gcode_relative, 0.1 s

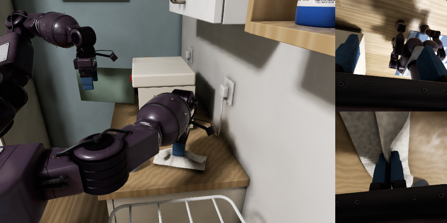R 844 67 840, -7 -17 -98, -33 -93 18, 5. L 533 351 1002, 0 0 -100, 0 -100 0, 94. Camera 728 -550 1292, 11 89 -44, 99 -13 0

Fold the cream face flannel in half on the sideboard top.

T1 G91 G1 X1.3 Y0.2 Z-1.1 A0.0 B-0.2 C0.1 S15.8
T2 G91 G1 X0.2 Y-0.4 Z0.0
